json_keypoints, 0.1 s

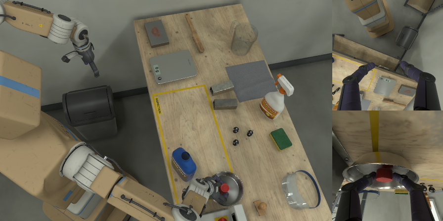R 315 -646 31, 48 -38 -79, 61 79 -1, 33, tips 0 -32 146, 0 17 146. L 369 46 308, 0 0 -100, 34 94 0, 59, tips 0 38 146, 0 -37 147. Camera -62 -567 1374, 37 22 -90, 54 -84 2
{"right": {"points": [256.7, -600.4, 125.2, 298.4, -667.2, 30.9, 331.1, -625.2, 30.6], "thumb": [0.0, -32.5, 145.6], "index": [0.0, 17.3, 146.2]}, "left": {"points": [369.0, 46.8, 428.4, 382.7, 83.4, 308.3, 356.1, 9.5, 308.4], "thumb": [0.0, 37.7, 146.4], "index": [0.0, -37.5, 146.6]}}

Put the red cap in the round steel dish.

{"right": {"points": [258.1, -601.9, 121.8, 299.3, -669.2, 27.3, 333.0, -625.9, 27.1], "thumb": [0.0, -34.5, 145.6], "index": [0.0, 19.8, 146.1]}, "left": {"points": [370.2, 45.3, 427.9, 383.7, 81.8, 307.9, 357.2, 8.2, 308.0], "thumb": [0.0, 37.6, 146.4], "index": [0.0, -37.1, 146.6]}}
